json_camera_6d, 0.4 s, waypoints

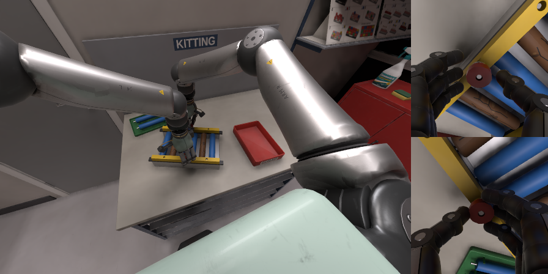R -83 -66 753, 0 66 76, -53 64 -56, 25, tips 0 -20 144, 23 11 144, 0 23 147, -23 11 144. L -95 83 623, 0 66 75, -54 -63 55, 41, tips 0 30 145, 23 -28 147, 0 -28 147, -23 -27 147. Base. Head -23 49. Camera 1479, 0 -66 -76
{"right": {"position": [-0.083, -0.066, 0.753], "rotation": [0.845, 0.405, -0.349, -0.535, 0.637, -0.555], "gripper": 0.025, "thumb": [0.000, -0.020, 0.144], "index": [0.023, 0.011, 0.144], "middle": [0.000, 0.023, 0.147], "ring": [-0.023, 0.011, 0.144]}, "left": {"position": [-0.095, 0.083, 0.623], "rotation": [-0.839, 0.408, -0.361, -0.544, -0.633, 0.550], "gripper": 0.041, "thumb": [0.000, 0.030, 0.145], "index": [0.023, -0.028, 0.147], "middle": [0.000, -0.028, 0.147], "ring": [-0.023, -0.027, 0.147]}, "base": [0.000, 0.000, 0.000], "head": [-0.408, 0.851]}

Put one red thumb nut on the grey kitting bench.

{"right": {"position": [-0.084, -0.065, 0.751], "rotation": [0.941, -0.252, 0.225, 0.338, 0.713, -0.614], "gripper": 0.010, "thumb": [0.000, -0.009, 0.141], "index": [0.023, 0.012, 0.145], "middle": [0.000, 0.011, 0.144], "ring": [-0.023, 0.012, 0.145]}, "left": {"position": [-0.095, 0.083, 0.622], "rotation": [-0.947, -0.241, 0.213, 0.321, -0.714, 0.622], "gripper": 0.041, "thumb": [0.000, 0.030, 0.145], "index": [0.023, -0.028, 0.147], "middle": [0.000, -0.028, 0.147], "ring": [-0.023, -0.027, 0.146]}, "base": [0.000, 0.000, 0.000], "head": [-0.408, 0.851]}
